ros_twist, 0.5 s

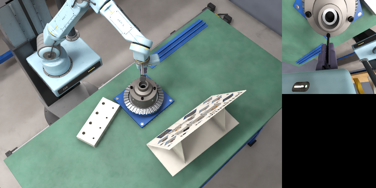R 523 233 192, 0 1 -100, -45 -89 0, 5. Base. Camera 1176 -290 1453, -39 30 -87, 66 75 -4

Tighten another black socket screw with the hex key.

twist: {linear: {x: -0.004, y: 0.002, z: 0.000}, angular: {x: 0.00, y: 0.00, z: -1.28}}
gripper: {position: 0.000}
cmd_vel: {linear: {x: 0.000, y: 0.000}, angular: {z: 0.000}}
